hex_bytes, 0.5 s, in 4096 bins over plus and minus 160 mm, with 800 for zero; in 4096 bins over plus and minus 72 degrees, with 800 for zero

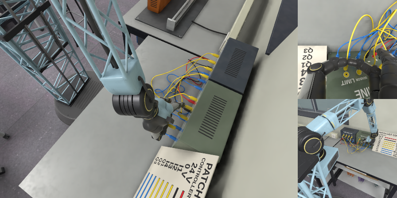R 86 598 204, 41 91 9, 38 -26 89, 0, tips 0 -11 159, 30 94 176, 0 8 161, -30 95 177. Camera 712, 2 89 46, 100 -3 0

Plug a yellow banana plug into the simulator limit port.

7BA8237DB8257E277AFFF800800800800800800800800800800800800
